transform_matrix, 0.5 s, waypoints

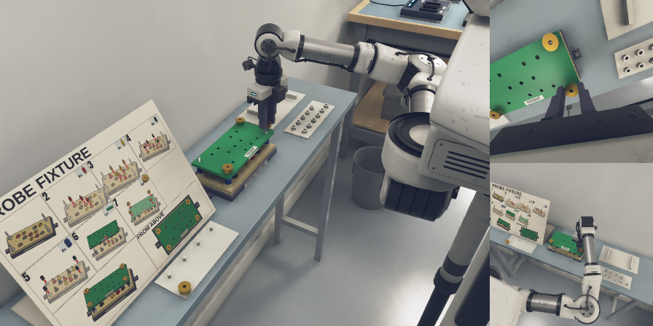R 652 -231 105, 0 0 -100, -17 -99 0, 25. Base. Camera 209 619 710, 41 -68 -61, -86 -51 -1
matrix: 0.985 -0.170 0.002 0.652 -0.170 -0.985 0.000 -0.231 0.001 -0.001 -1.000 0.105; gripper: 0.025
base: 0.000 0.000 0.000

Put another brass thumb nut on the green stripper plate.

matrix: 0.985 -0.170 0.002 0.652 -0.170 -0.985 0.000 -0.231 0.002 -0.001 -1.000 0.101; gripper: 0.000
